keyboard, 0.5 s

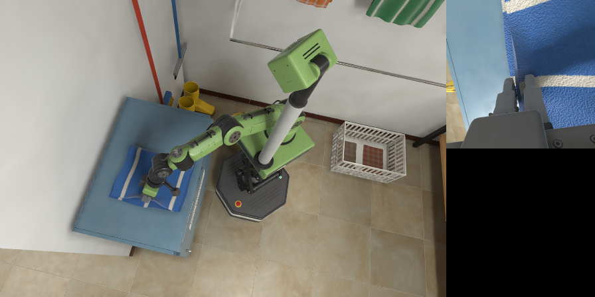R -232 1116 232, -37 88 -30, 18 38 91, 13. Camera 2282, 6 93 37, 100 -6 0

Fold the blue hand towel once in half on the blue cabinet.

> d63 r77 w23 i2 q1 l6 z43
